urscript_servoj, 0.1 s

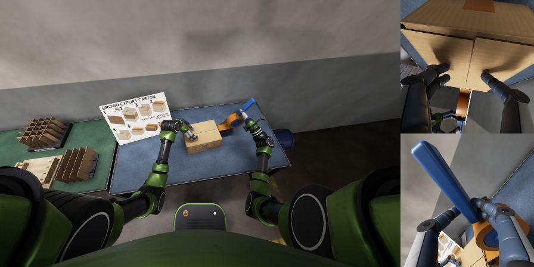R joints 21 5 83 121 -66 37, 672 -264 254, 95 29 -11, 8 -55 -83, 19, tips 0 -17 145, 12 14 147, -12 24 147. L joints -8 9 96 12 -59 -144, 596 44 134, 8 -58 -81, 96 26 -9, 56, tips 0 34 144, 12 -40 146, -12 -39 147. Torso joints 696. Base. Head 0 57. Camera 102 -3 889, 54 0 -84, 0 -100 0
servoj([0.3623, 0.0848, 1.4573, 2.1067, -1.1434, 0.6398]) # right
rq_move(217) # right
set_thumb([0.000, -0.017, 0.145]) # right
set_index([0.012, 0.014, 0.147]) # right
set_middle([-0.012, 0.024, 0.147]) # right
servoj([-0.1483, 0.1489, 1.6739, 0.2069, -1.0246, -2.5123]) # left
rq_move(141) # left
set_thumb([0.000, 0.034, 0.144]) # left
set_index([0.012, -0.040, 0.146]) # left
set_middle([-0.012, -0.039, 0.147]) # left
set_torso([0.696])
set_base([0.000, 0.000, 0.0000])
set_head([0.0003, 0.9962])

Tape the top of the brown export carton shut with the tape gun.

servoj([0.3085, 0.0371, 1.6186, 1.9683, -1.0962, 0.6313]) # right
rq_move(248) # right
set_thumb([0.000, 0.002, 0.137]) # right
set_index([0.012, 0.000, 0.141]) # right
set_middle([-0.012, -0.006, 0.135]) # right
servoj([-0.1485, 0.1477, 1.6611, 0.2039, -1.0158, -2.5181]) # left
rq_move(129) # left
set_thumb([0.000, 0.040, 0.145]) # left
set_index([0.012, -0.039, 0.147]) # left
set_base([0.000, 0.000, -0.0002])
set_head([0.0031, 0.9963])
